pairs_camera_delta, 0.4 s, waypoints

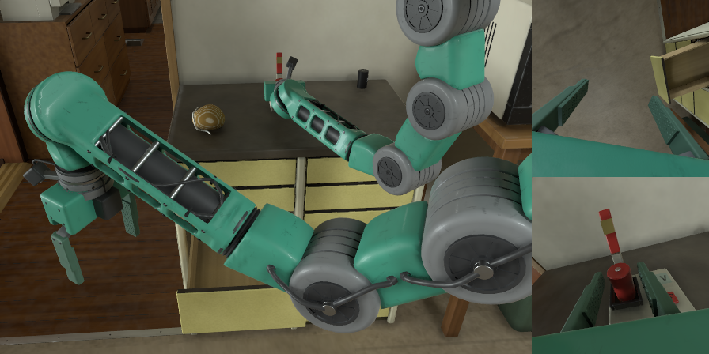R 43 -278 1415, -7 -34 94, 100 -5 6, 54. L -243 110 716, -2 79 61, 52 -52 68, 104. Base. Camera 953, 0 -84 -55

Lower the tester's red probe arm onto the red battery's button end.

R: position x=+0 y=-39 z=-24 rotation rx=-18.8 ry=+0.6 rz=-1.2 | L: position x=+0 y=+0 z=+0 | base forward=+0 left=+0 turn_left=+0.0
